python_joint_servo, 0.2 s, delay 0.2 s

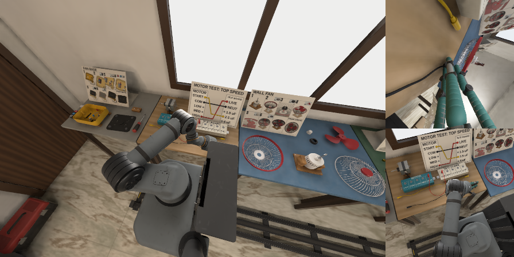R joints -5 123 84 88 -143 61 6, -195 -358 22, -82 -19 -54, -7 -90 42, 23. Torso joints 852. Base. Head -77 54. Camera -43 99 856, 13 -57 -81, -98 -22 0
arm.servo_j([-0.089, 2.151, 1.459, 1.537, -2.497, 1.063, 0.103])
arm.gripper.move(0.023)
torso.move(0.852)
base.move(0.000, 0.000, 0.000)
head.move(-1.350, 0.949)

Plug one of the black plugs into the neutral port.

arm.servo_j([-0.080, 2.149, 1.470, 1.526, -2.499, 1.053, 0.105])
arm.gripper.move(0.000)
